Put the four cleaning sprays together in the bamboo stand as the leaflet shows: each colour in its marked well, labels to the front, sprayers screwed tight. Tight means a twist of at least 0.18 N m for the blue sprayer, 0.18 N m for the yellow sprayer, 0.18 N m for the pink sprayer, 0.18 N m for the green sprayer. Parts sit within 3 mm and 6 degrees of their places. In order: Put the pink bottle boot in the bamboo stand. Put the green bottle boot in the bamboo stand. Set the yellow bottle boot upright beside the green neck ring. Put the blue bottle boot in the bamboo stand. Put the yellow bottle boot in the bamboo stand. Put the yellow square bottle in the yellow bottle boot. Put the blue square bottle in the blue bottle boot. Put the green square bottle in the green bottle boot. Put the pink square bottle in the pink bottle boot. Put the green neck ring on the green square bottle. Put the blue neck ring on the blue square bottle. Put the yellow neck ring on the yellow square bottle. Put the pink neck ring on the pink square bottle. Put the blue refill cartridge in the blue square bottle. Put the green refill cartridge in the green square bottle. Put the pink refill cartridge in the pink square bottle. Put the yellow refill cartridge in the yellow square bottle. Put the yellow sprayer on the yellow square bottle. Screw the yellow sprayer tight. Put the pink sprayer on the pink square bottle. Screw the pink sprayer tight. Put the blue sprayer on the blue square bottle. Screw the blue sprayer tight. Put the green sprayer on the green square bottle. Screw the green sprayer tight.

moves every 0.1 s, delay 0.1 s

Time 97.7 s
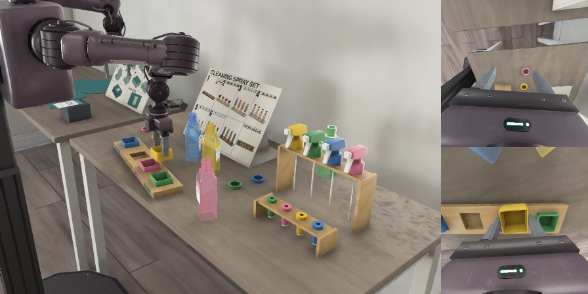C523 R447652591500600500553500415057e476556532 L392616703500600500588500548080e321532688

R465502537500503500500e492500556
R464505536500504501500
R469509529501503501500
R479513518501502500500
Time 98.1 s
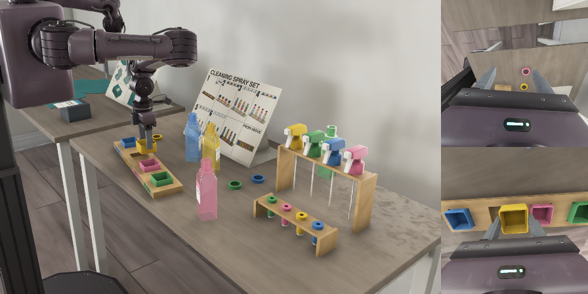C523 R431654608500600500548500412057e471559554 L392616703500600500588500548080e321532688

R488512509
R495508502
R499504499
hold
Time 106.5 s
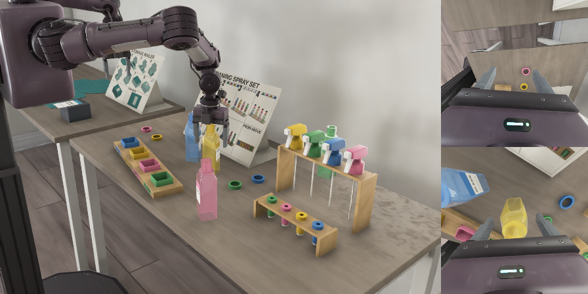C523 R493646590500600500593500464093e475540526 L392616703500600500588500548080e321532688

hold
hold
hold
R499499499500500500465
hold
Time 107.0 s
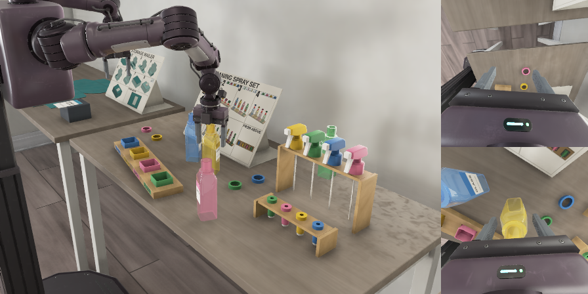C523 R493646590500600500593500464071e475540526 L392616703500600500588500548080e321532688

hold
hold
hold
hold
R497494498500502500490
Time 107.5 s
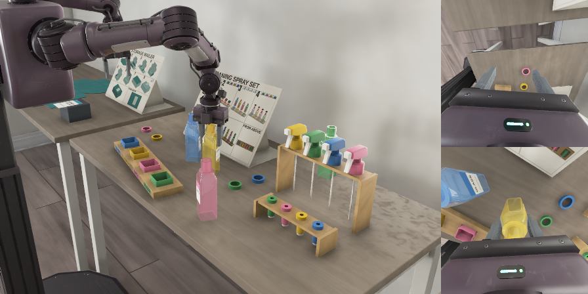C523 R493646590500600500593500464050e475540526 L392616703500600500588500548080e321532688

R493483497500506500500
R483476496500515499500e498491492
R470477494500527500500e497491489
R461481495500534500500
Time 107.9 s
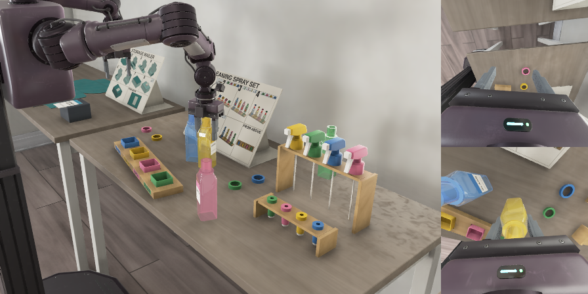C523 R486638588501600500582500443050e474537521 L392616703500600500588500548080e321532688

R459483500500537500500
R459485505500538501500
R460490509500537501500
R461494514500537500500e501495522
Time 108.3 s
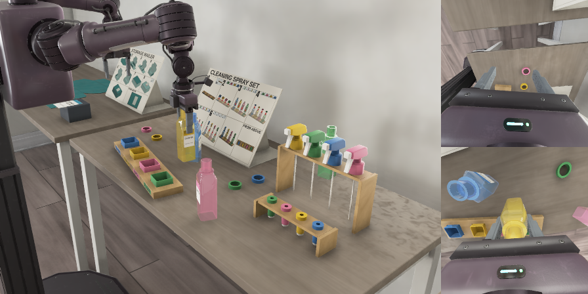C523 R468632590501600500538500408050e474537521 L392616703500600500588500548080e321532688

R462496517499538501500e500491530
R463497518500538501500e499495531
R464499520500537500500e499498531
R465499520500537500500e496496535
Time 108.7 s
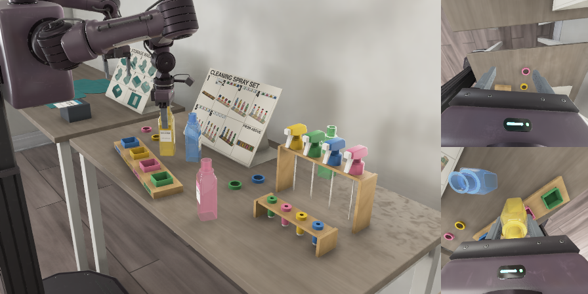C523 R451631599500600499481499402050e474535534 L392616703500600500588500548080e321532688

R465499521500538500500e495499536
R465499520500538500500e493497535
R464501519501538500500e491497534
R467502515501534500500e491502530
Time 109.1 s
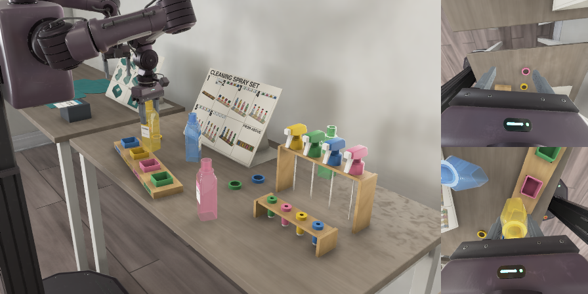C523 R438631607500600499436500423050e471534546 L392616703500600500588500548080e321532688

R474502510500527501500e494506522
R482501506500518501500
R490501503501510500500
R496500500501505500500
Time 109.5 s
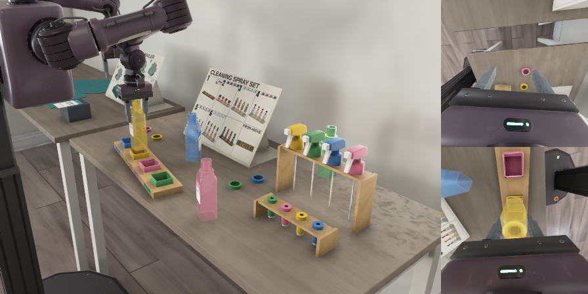C523 R427632612500600500412500452050e468535557 L392616703500600500588500548080e321532688

hold
hold
hold
hold
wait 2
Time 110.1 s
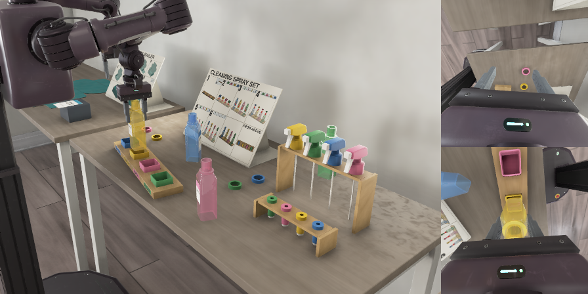C523 R427632612500600500412500453050e468536557 L392616703500600500588500548080e321532688

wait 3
R500501498
R501504497
R501506497
R501508498
R500516499
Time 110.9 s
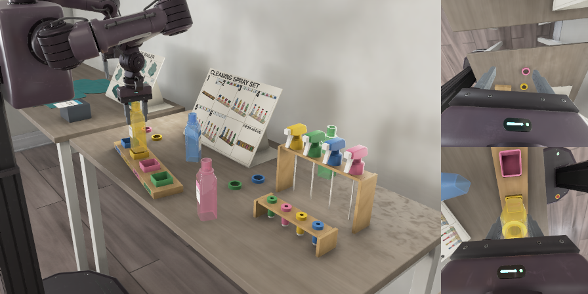C523 R427634611500600500412500453050e468537557 L392616703500600500588500548080e321532688

R499522499
R500516499
R500507498
R500501498500500500500
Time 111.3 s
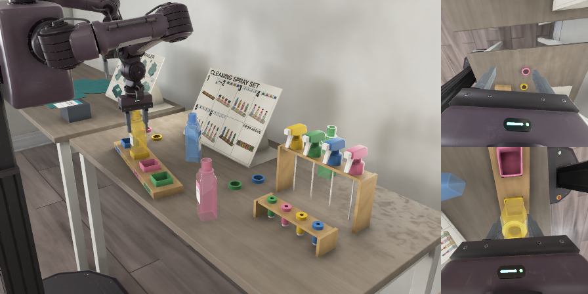C523 R427642612500600500412500453050e468542559 L392616703500600500588500548080e321532688

hold
hold
hold
hold
R499500499500500500528
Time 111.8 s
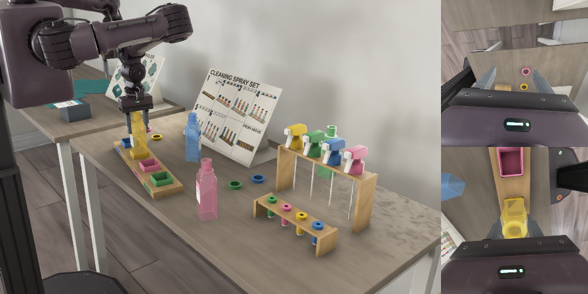C523 R427643612500600500412500453050e469542559 L392616703500600500588500548080e321532688

hold
hold
hold
R500499498
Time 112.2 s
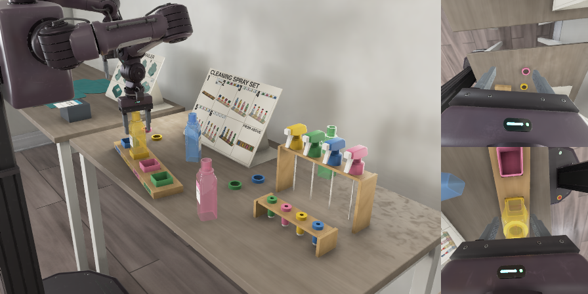C523 R427643612500600500412500453075e468542559 L392616703500600500588500548080e321532688

hold
R500497499
R500485499
R500472499
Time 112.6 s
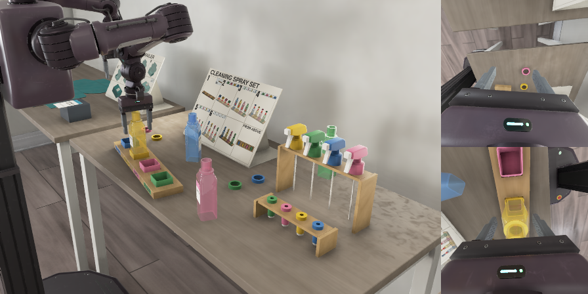C523 R427642612500600500412499453078e468542559 L392616703500600500588500548080e321532688

R500460498e496469493
R500454498e493459491
R507456499500503500500e493464487
R516463500500507500500e493470485
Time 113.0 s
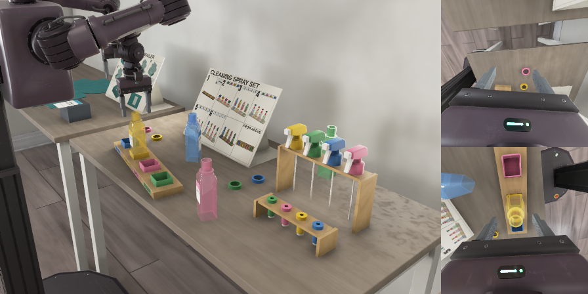C523 R429621612500600500411500455078e466526553 L391616703500600500588500548080e321532688

R528476501500511500500e497481484
R539488502500515500500e502494485
R543497502500517500500
R543502502500517500500
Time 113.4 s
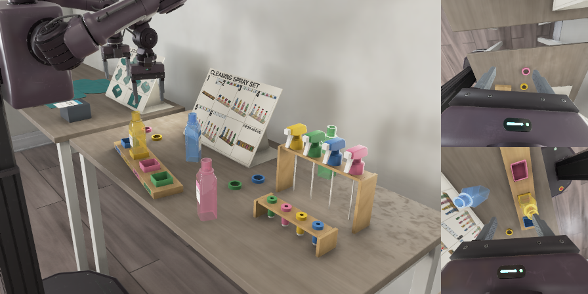C523 R442615613500600500404500472078e466521547 L392616703500600500588500548080e321532688

R543507501500517500500
R542511501500517500500
R542512502500517499500
R541512502500516499500e502508505
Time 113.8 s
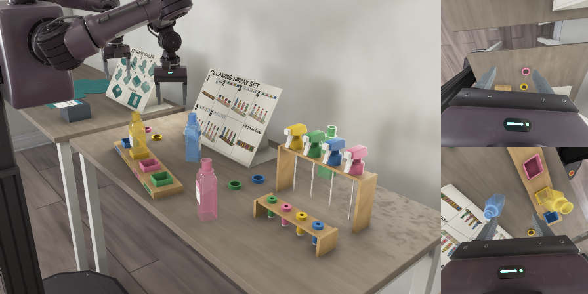C523 R463619615499600500400499501078e469526544 L392616703500600500588500548080e321532688

R534510501500514500500
R525507500500510500500
R515504500500506499500
R507501499501503499500
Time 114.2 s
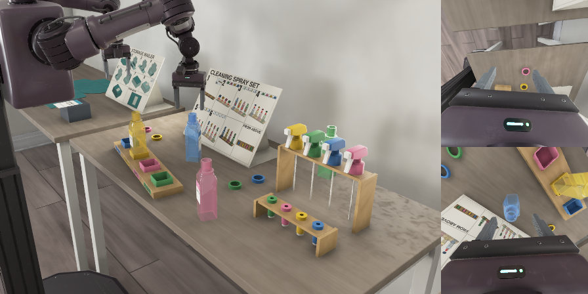C523 R475623616499600499402500517078e470528545 L392616703500600500588500548080e321532688

hold
R500500499
R500500499500500500500
hold
